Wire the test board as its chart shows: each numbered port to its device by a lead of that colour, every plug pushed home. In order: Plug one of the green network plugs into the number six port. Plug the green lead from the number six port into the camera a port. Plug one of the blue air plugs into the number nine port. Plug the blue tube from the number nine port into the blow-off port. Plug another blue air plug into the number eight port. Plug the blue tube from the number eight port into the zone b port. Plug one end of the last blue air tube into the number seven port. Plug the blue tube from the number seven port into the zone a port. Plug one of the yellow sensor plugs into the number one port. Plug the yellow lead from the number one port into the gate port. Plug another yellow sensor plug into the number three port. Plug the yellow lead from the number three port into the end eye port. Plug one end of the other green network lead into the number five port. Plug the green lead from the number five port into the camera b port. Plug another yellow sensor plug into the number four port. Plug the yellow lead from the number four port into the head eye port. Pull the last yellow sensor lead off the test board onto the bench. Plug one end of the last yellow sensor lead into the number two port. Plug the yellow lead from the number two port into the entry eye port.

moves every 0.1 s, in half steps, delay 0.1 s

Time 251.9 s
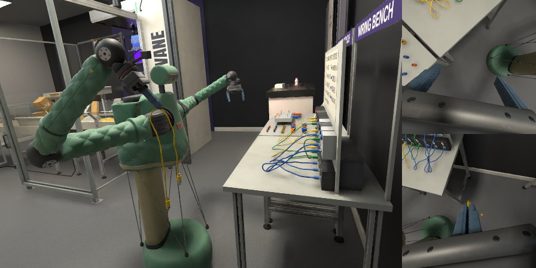C514 R463519440557582501503500400003e339555465 L570554719506591458401500484110e479553817

B521547455
B520545456
B517541461
B516537465
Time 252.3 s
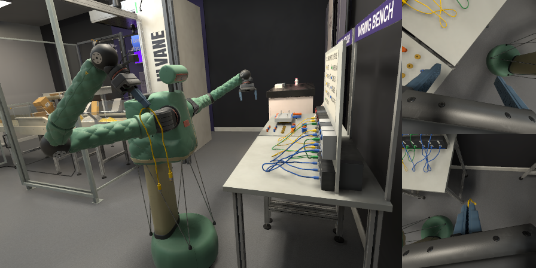C514 R450519454557582494489500401003e331555496 L593554717501591458400500498110e516553826

B514532470
B511527475
B509523478
B507518483
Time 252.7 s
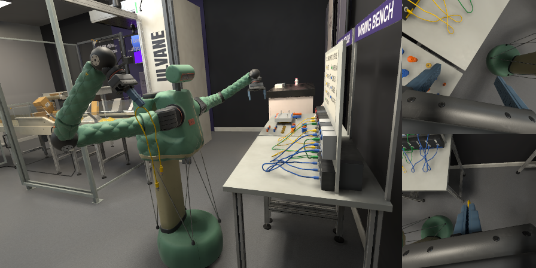C514 R443519465556582489480500402003e327555517 L609554714497591458400500507110e542553829

B505513488
B504508492
hold
hold
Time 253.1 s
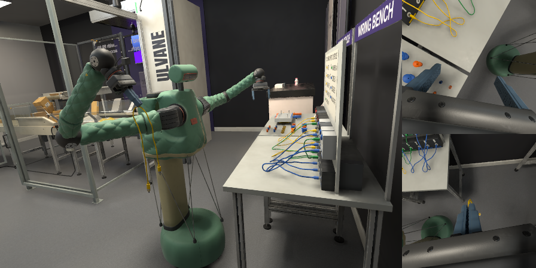C514 R439519470556582486476500403003e326555527 L616554712495591458401500511110e554553830

hold
hold
hold
hold
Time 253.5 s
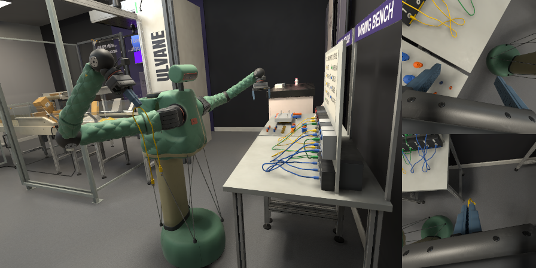C514 R439520469556582486476500403003e327555527 L615553711495591458401500511110e553553830

hold
hold
hold
hold
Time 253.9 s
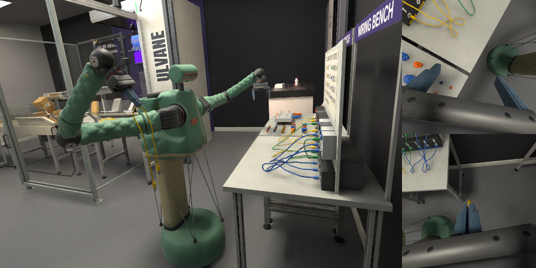C514 R439519470556582486476500403003e327555527 L616554711495591458401500511110e553553830

hold
hold
hold
hold
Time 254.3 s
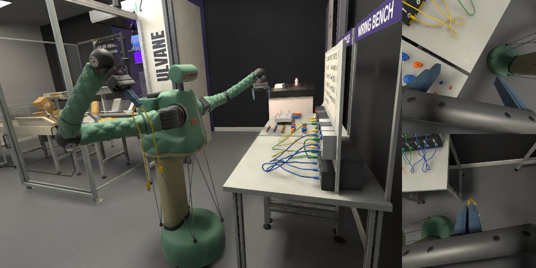C514 R439519469556582486476500403003e327555527 L616553711495591458401500511110e553553830

hold
hold
hold
hold
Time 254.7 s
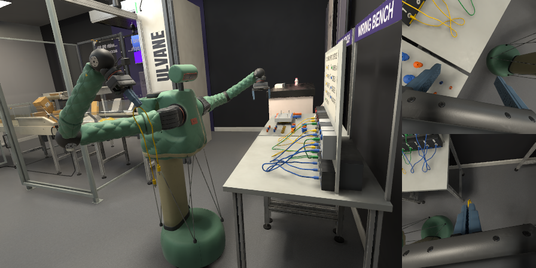C514 R439519469556582486476500403003e327555527 L616553711495591458401500511110e553553830

hold
hold
hold
hold
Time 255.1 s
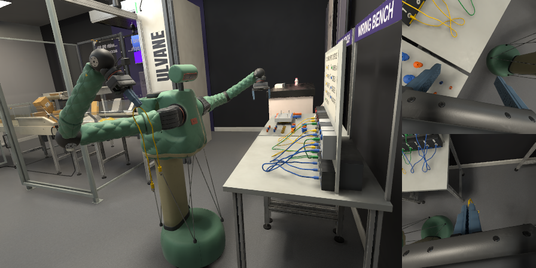C514 R439519469556582486476500403003e327555527 L616553711495591458401500511110e553553830

hold
hold
hold
hold
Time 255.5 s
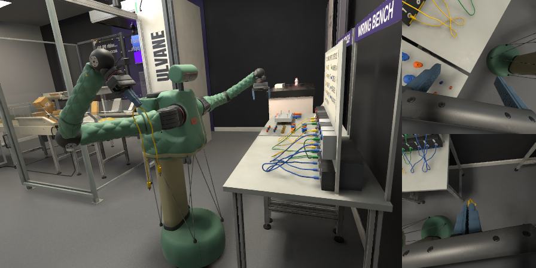C514 R439519469556582486476500403003e327555527 L616553711495591458401500511110e553553830

hold
hold
hold
hold
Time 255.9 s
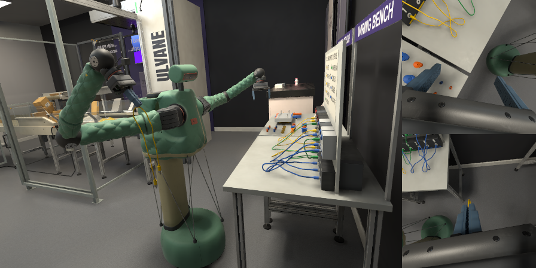C514 R439519469556582486476500403003e327555527 L616553711495591458401500511110e553553830

hold
hold
hold
hold
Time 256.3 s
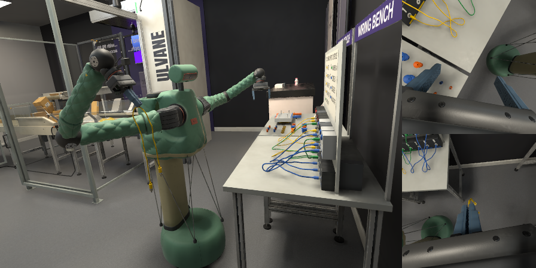C514 R439519469556582486476500403003e327555527 L616553711495591458401500511110e553553830

hold
hold
hold
hold
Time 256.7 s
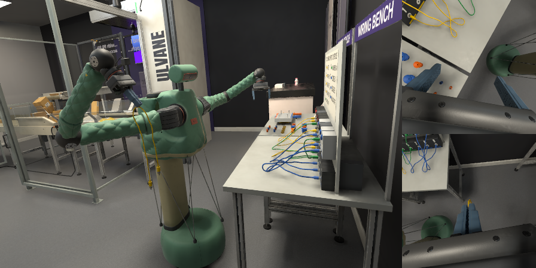C514 R439519469556582486476500403003e327555527 L616553711495591458401500511110e553553830

hold
hold
hold
hold
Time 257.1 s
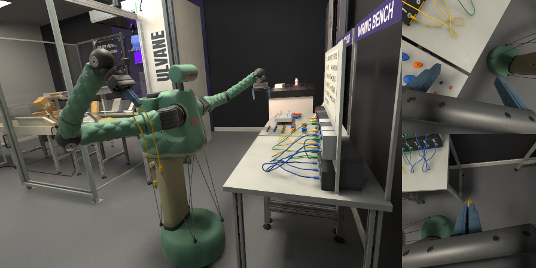C514 R439519469556582486476500403003e327555527 L616553711495591458401500511110e553553830

hold
hold
hold
hold
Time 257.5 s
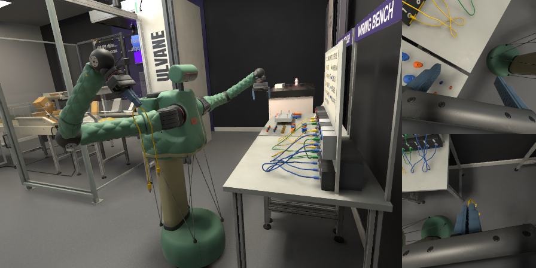C514 R439519469556582486476500403003e327555527 L616553711495591458401500511110e553553830

hold
hold
hold
hold
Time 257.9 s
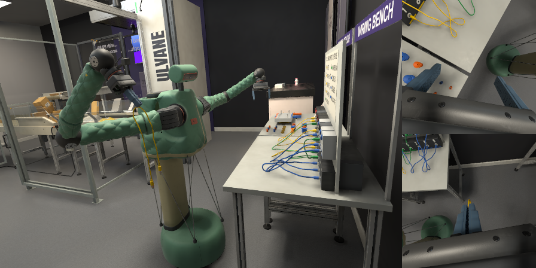C514 R439519469556582486476500403003e327555527 L616553711495591458401500511110e553553830

hold
hold
hold
hold
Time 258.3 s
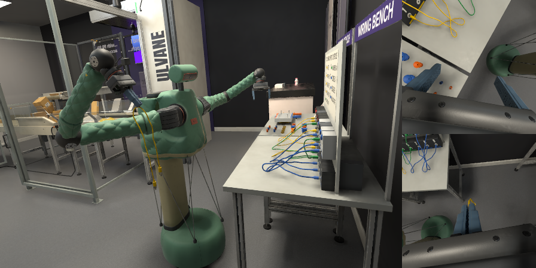C514 R439519469556582486476500403003e327555527 L616553711495591458401500511110e553553830

hold
hold
hold
hold
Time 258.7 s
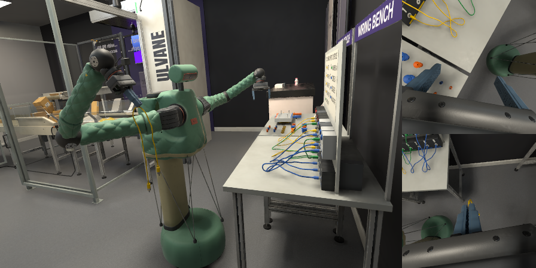C514 R439519469556582486476500403003e327555527 L616553711495591458401500511110e553553830

hold
hold
hold
hold
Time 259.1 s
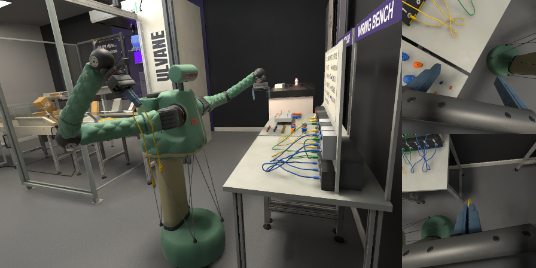C514 R439519469556582486476500403003e327555527 L616553711495591458401500511110e553553830

hold
hold
hold
hold
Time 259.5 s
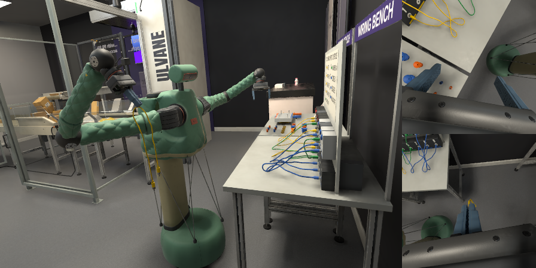C514 R439519469556582486476500403003e327555527 L616553711495591458401500511110e553553830

hold
hold
hold
hold
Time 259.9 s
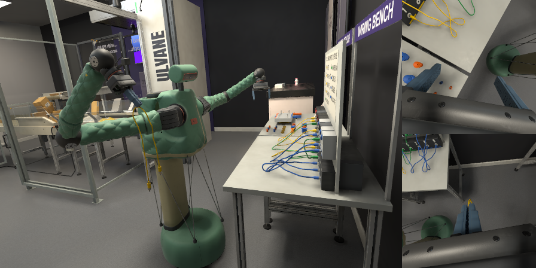C514 R439519469556582486476500403003e327555527 L616553711495591458401500511110e553553830

hold
hold
hold
hold
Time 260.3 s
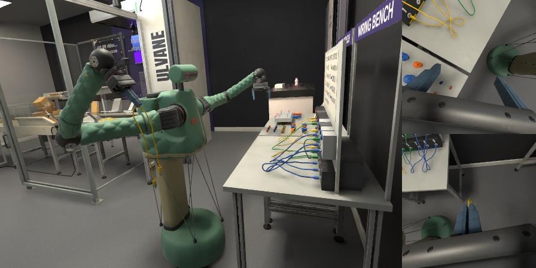C514 R439519469556582486476500403003e327555527 L616553711495591458401500511110e553553830

hold
hold
hold
hold
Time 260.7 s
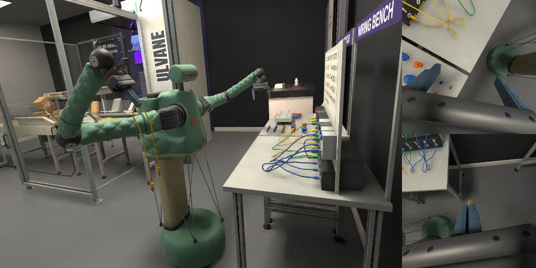C514 R439519469556582486476500403003e327555527 L616553711495591458401500511110e553553830

hold
hold
hold
hold
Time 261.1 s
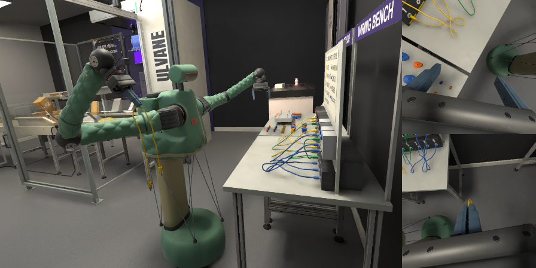C514 R439519469556582486476500403003e327555527 L616553711495591458401500511110e553553830

hold
hold
hold
hold
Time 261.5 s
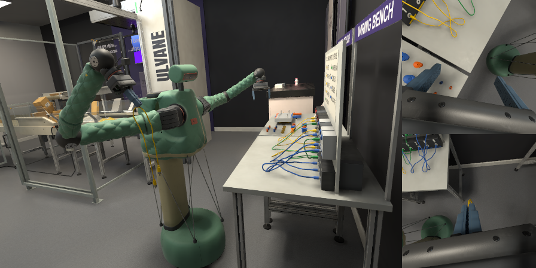C514 R439519469556582486476500403003e327555527 L616553711495591458401500511110e553553830

hold
hold
hold
R501500502
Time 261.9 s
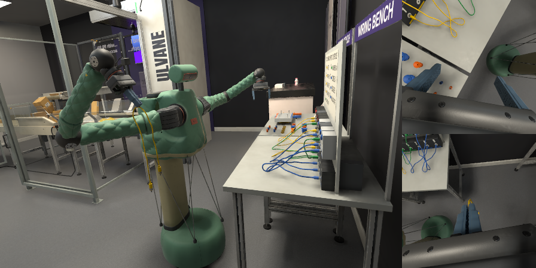C514 R439519469556582486476500403003e327555527 L616553711495591458401500511110e553553830

R515512498
R536528495
R565544492
R590554491
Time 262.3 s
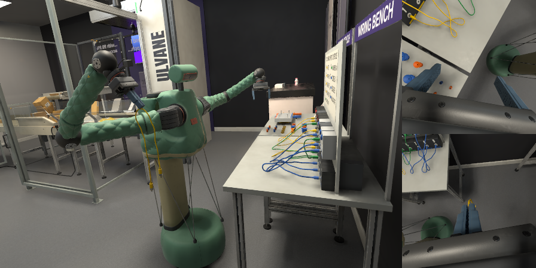C514 R443522469556582486476500403003e327555526 L615553712495591458401500511110e553553830

R609556496e537488448
R619548505e545486439
R626538514e557486427
R628528525e567482421
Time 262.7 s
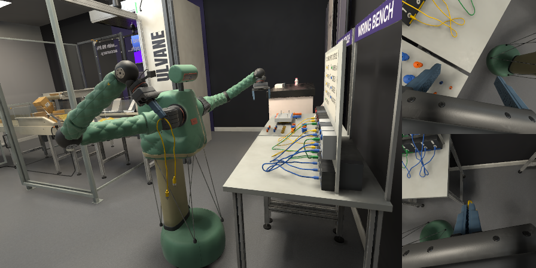C514 R465534468555582487477500403003e334553516 L616554711495591458401500511110e553553830

R626516533e579482417
R624510541e589482415
R625506552500502500500e604488409
R621504564501502502500e618494408
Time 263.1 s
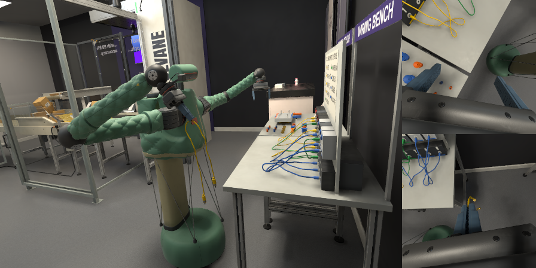C514 R491539474555582486476500403003e349549499 L616554711495591458401500511110e553553830

R612502573501502502500e619500414
R605506580501502502500e626508419
R598506591501504502500
R589508596501504502500
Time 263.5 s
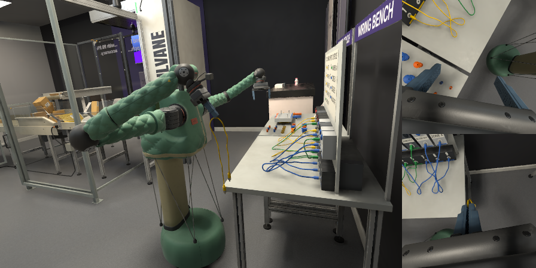C514 R516540488554583486474500403003e374549481 L616554711495591458401500511110e553553830

R582514605502502503500
R579518611502502503500
R572524615
R564530613501502502500
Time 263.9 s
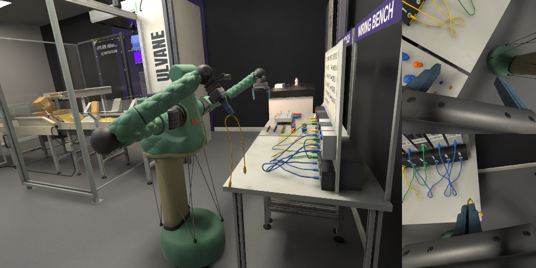C514 R534543509551585485472500404003e403551469 L616554711495591458401500511110e553553830

R558534614502502503500e661512478
R556538615500504504500e664510483
R552544613e662512496
R550548612501502502500e660514504
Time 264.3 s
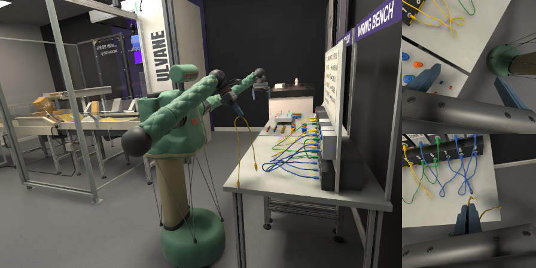C514 R549552536549586484469499405003e444554463 L616554712495591458401500511110e553554830

R550556612502502503500e659518514
R548558609502502503500e656518525
R544560606502502503500
R544562606504504502500e638508537
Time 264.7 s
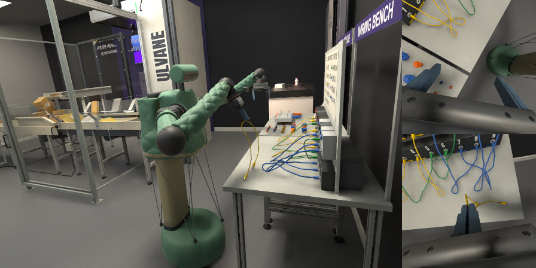C514 R559563556547587484468499405003e468556466 L616554712495591458401500511110e553554830

R542568607e635496544
R541568606501502502500e628498552
R542570603502502503500e624492557
R543566605502504503500e625496566
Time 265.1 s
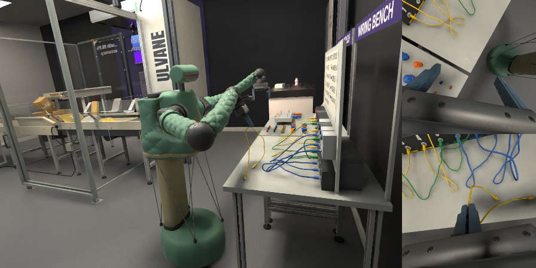C514 R568577578545588483466500406003e496557475 L616554712495591458401499511110e553555830

R541570601502504503500e619520572 Le506494499
R542574603e618542582
R542570603501502502500e609508582 Le505494497
R541572606502502503500e604498587
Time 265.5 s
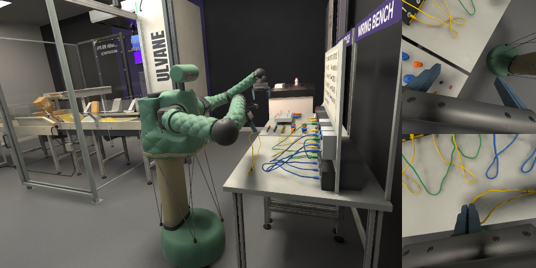C514 R578592600542589483463499407003e521559490 L616554712495591458401500511110e553553830

R543570600504504502500e593518587
R545570601e588542595
R543572598501502502500e579552591
R544574599e573552594
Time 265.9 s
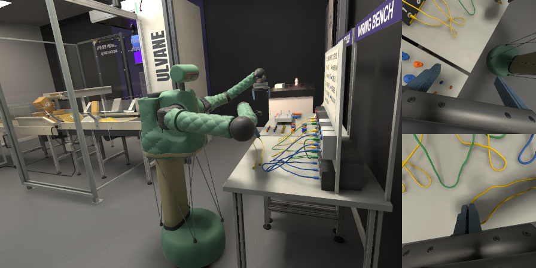C514 R589609625539590483461499408003e546564513 L616554712495591458401500511110e553553830

R544570590e560550587
R541566582502500499500e550546582
R532550562
R523534542
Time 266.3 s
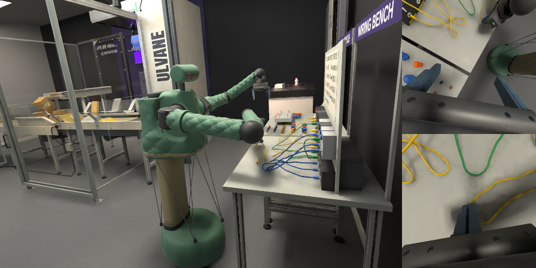C514 R597623641538591482460499408003e555571527 L616554712495591458401500511110e553553830

R510516517
R502504503
hold
hold
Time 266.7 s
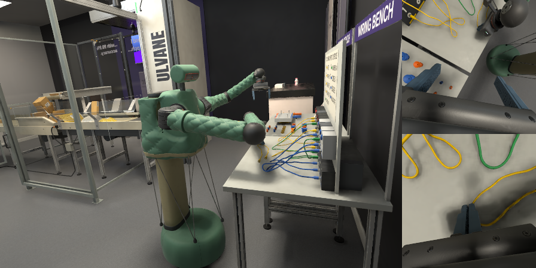C514 R601628647539591483460500408003e558574532 L616554712495591458401500511110e553553830

hold
hold
hold
R498498497
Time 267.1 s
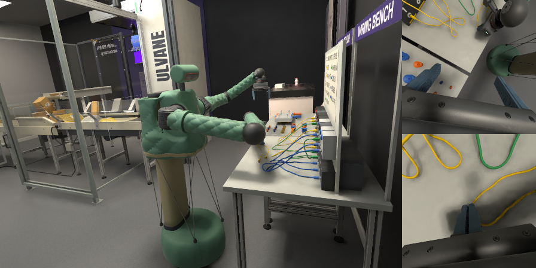C514 R601628647539591483460500408003e558574533 L616554712495591458401500511110e553553830

hold
hold
hold
R497496499500500500521
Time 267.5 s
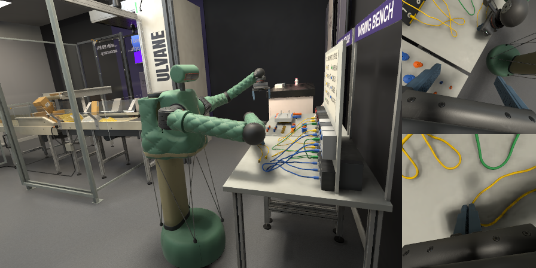C514 R601628647539591483460500408003e558574532 L616554712495591458401500511110e553553830

hold
hold
R497498499
L496496498500500500460
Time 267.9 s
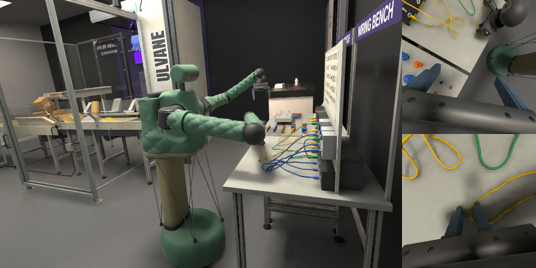C514 R601628647539591483460500408024e558574532 L616554712495591458401500511110e553553830

R495486496 L495500487500500500460
R493468488500498500500 L491504468497502499460
R484448468500492500500 L485510439494504501460
R470432446500484500500e468458442 L479518413491504501460
